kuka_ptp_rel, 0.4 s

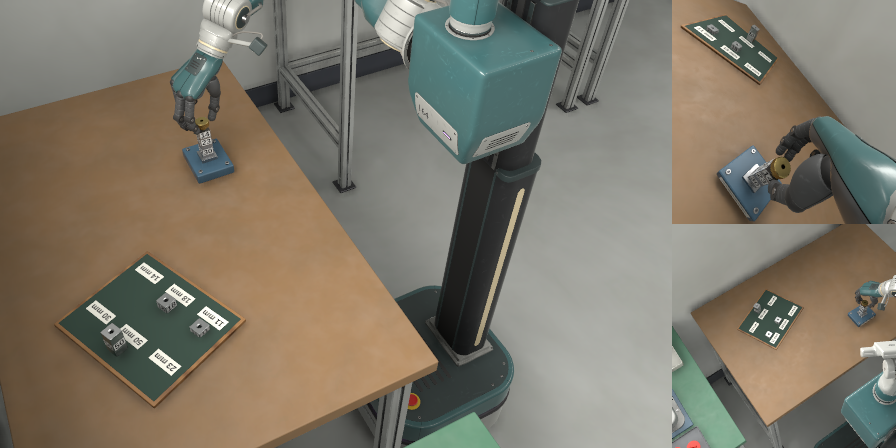R joints 118 93 -118 125 -100 54 -166, 442 -302 116, 1 0 -100, 93 36 1, 33, tips 14 23 124, 24 71 125, 6 71 125, -10 40 66, -21 39 60. Torso joints 672. Base. Camera 720 776 975, -33 -60 -73, -89 47 1

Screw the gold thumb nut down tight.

PTP_REL {A1 -0.44, A2 -0.47, A3 0.53, A4 1.46, A5 -5.17, A6 1.55, A7 9.39}
GRIP(24.5)
SET_thumb({thumb_x 1.1, thumb_y 4.0, thumb_z -0.1})
SET_index({index_x 0.0, index_y -5.0, index_z 0.0})
SET_middle({middle_x 0.0, middle_y -4.9, middle_z 0.0})
